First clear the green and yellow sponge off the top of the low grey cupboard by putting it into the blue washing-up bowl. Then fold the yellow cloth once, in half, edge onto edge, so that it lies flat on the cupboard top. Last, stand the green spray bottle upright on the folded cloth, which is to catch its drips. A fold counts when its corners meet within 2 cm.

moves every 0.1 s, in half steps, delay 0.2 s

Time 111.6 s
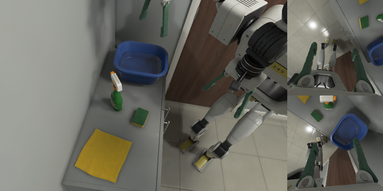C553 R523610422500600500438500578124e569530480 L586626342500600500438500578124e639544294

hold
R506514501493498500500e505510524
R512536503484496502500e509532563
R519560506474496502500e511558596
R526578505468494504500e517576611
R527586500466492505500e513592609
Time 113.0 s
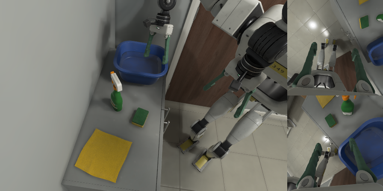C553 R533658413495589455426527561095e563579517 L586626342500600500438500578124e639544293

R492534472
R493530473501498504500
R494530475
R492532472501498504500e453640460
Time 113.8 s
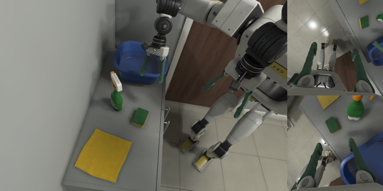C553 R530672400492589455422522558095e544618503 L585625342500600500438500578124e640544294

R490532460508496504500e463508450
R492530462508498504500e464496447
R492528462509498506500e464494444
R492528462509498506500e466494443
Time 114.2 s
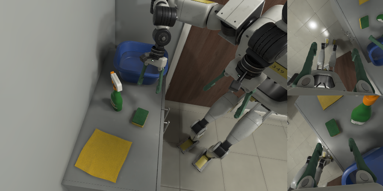C553 R528679391490591460420517557095e536621491 L586625342500600500438500578124e639544294

R490530460511498505500e465490439
R491532457515498504500e460484422
R492534456518496504500e461476412
R492534456516496505500e467474410
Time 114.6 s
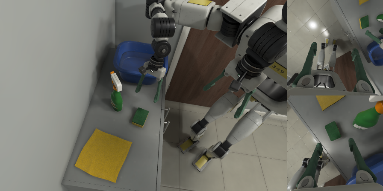C553 R526686382488594467418509557095e528619477 L586625342500600500438500578124e639544294

R493530460515498504500e473476423
R497520472512498503500e481480437
R499508488
hold
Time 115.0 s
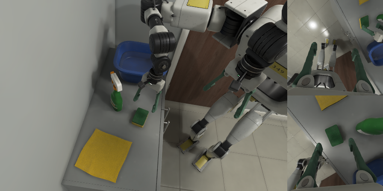C553 R525692374486597478417500555095e523614460 L586626342500600500438500578124e639544294

hold
hold
R496532491500502500500e498498494
R491562484500504500497e498502487
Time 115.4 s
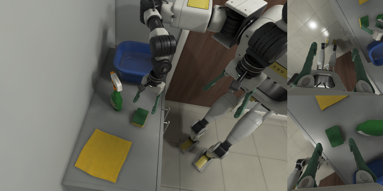C553 R525692374486597478417500555095e522613460 L586626342500600500438500578124e640544294

R487576482e497502482
R487576485500502500497e498512484
R491564487e499520486
R493546490
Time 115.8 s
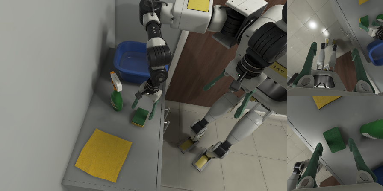C553 R522708370486597480418500557091e522614455 L586626342500600500438500578124e639544294

R496524495
R499508498
hold
R500500500498500501460
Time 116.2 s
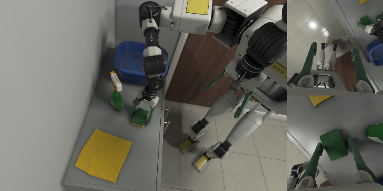C553 R521713369485597479418500557091e522617454 L586626342500600500438500578124e639544294

R500500500498500501460
R500500500500500500460
R500500500500500500460
R500500497500500500470
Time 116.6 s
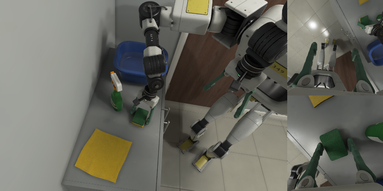C553 R521713370485597479418500557076e522617454 L586626342500600500438500578124e639544294

hold
R500500500
hold
hold
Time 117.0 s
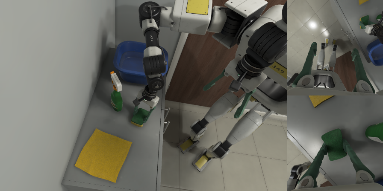C553 R521713369485597479418500557048e522617454 L586626342500600500438500578124e639544294

R500500500500500500497
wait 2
R495468506496504495500
R489436515493508490500
R484412532488512487500
R482406546484516482500
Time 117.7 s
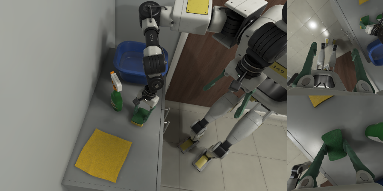C553 R520706371487596477420504559048e522615459 L586626342500600500438500578124e639544294

R481408561483518477500e531458606
R482416573482520476500
R483426582483520473500
R483434589483520473500
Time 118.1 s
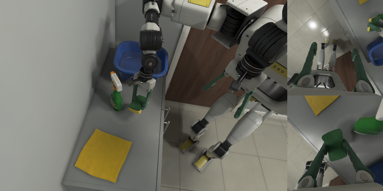C553 R516687383497594466430522568048e529607480 L586626342500600500438500578124e639544293

R484442596484520472500
R485450601484520472500
R486460602486518471500
R486470607486518471500
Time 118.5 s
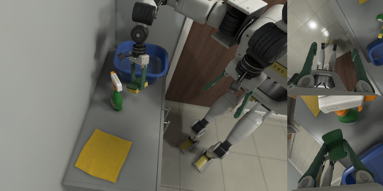C553 R513676400508589456445541573047e541604501 L586626342500600500438500578124e639544293

R488482608489518471500
R489492610489516471500
R489512607491512474500
R489534600493510480500
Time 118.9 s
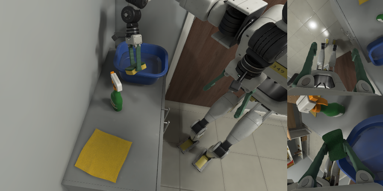C553 R510670426521580444468560574047e552603513 L586626342500600500438500578124e639544293

R492560578496506488500
R496580555
R498586528
R500582510
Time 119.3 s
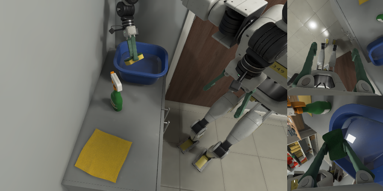C553 R509679442526575440478565572047e555604515 L586626342500600500438500578124e639544293

R501566502
R498550501
R498526501
R500508500
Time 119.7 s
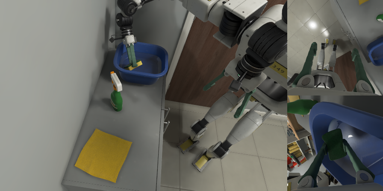C553 R508694445527576440477565572047e553605514 L586626342500600500438500578124e639544294

hold
hold
R500500500500502500533
hold
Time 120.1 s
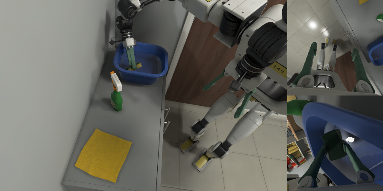C553 R508697445526576440477565573047e553605514 L586626342500600500438500578124e639544294

R500500500500500500500
hold
hold
hold
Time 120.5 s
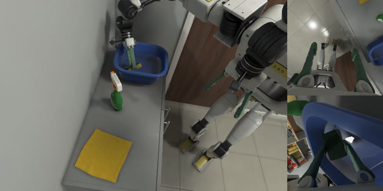C553 R508697445526576440478565573074e553605514 L586626342500600500438500578124e639544294

hold
hold
hold
hold
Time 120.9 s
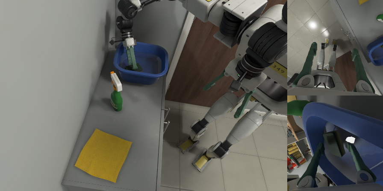C553 R508697445526576440478565573081e553605514 L586626342500600500438500578124e639544294

R498472507
R497442512500498500500
R501418504501494504500
R509410488502492509500
